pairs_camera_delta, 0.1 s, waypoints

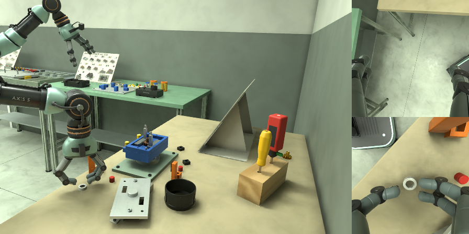R -269 190 729, -5 96 28, 89 -9 45, 26, tips 0 -24 129, 12 20 130, -12 19 130. L -418 -272 1142, 37 80 47, -21 57 -80, 126, tips 0 75 145, 12 -74 147, -12 -74 147. Base. Camera 418, 5 -96 -28

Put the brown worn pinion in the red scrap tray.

R: position x=+15 y=-42 z=+11 rotation rx=-0.2 ry=+0.6 rz=+0.4 grip=-1 thumb thumb_x=+0 thumb_y=+2 thumb_z=+0 index index_x=+0 index_y=+0 index_z=+0 middle middle_x=+0 middle_y=+1 middle_z=+0 | L: position x=+0 y=+0 z=+0 | base forward=+0 left=+0 turn_left=+0.0
